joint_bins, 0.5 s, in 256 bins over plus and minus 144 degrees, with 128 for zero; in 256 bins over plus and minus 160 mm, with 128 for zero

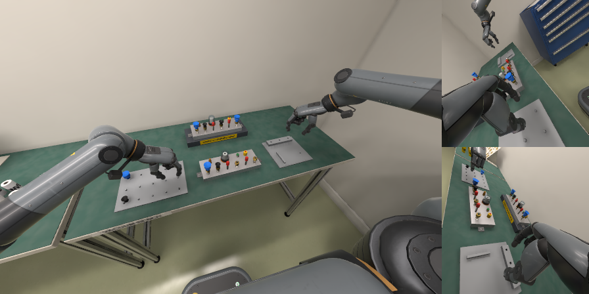R joints 84 102 -93 92 140 -54 -58, 541 -456 140, 2 3 -100, 67 74 4, 29, tips 17 15 123, 26 77 125, 6 44 75, -13 40 67. L joints 35 60 -34 126 87 -67 -22, 474 87 89, 0 -4 -100, -16 99 -4, 21, tips 16 -20 124, 26 -73 125, 6 -43 75, -13 -40 67. Torso joints 609. Base. Head -14 45. Camera 129 -19 536, 69 -17 -71, -24 -97 0

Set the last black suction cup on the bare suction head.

128 128 128 128 128 128 128 77 128 128 128 128 128 128 128 128 128 128 128 128 120 136 137 120 145 120 99 57 128 128 128 128 128 128 128 128 128 128 128 128 129 128 128 128 128 128
